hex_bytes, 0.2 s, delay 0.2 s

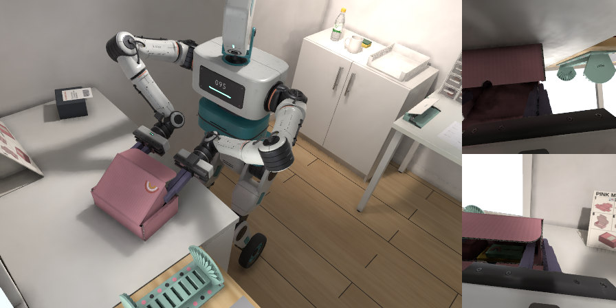R -277 874 864, -59 23 -78, -79 5 61, 18. L -116 873 750, -54 22 -81, 84 5 -54, 2. Base. Camera 973, 7 67 74, 100 -10 0

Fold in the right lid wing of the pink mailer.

8058516D07BC7F2818DC0800800800800800800FF7800800800
